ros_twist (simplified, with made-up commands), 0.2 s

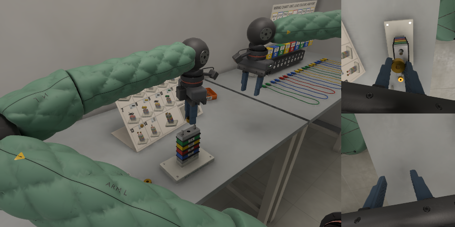R 631 7 220, 0 0 -100, 93 38 0, 46. L 551 273 190, 0 1 -100, -100 -8 0, 24. Camera -14 489 561, 83 -22 -51, -26 -96 -2

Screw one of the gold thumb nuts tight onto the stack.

right_twist: {linear: {x: 0.000, y: -0.001, z: 0.000}, angular: {x: 0.00, y: 0.00, z: 0.00}}
right_gripper: {position: 0.046}
left_twist: {linear: {x: -0.004, y: -0.059, z: -0.033}, angular: {x: -0.01, y: 0.01, z: 0.06}}
left_gripper: {position: 0.000}
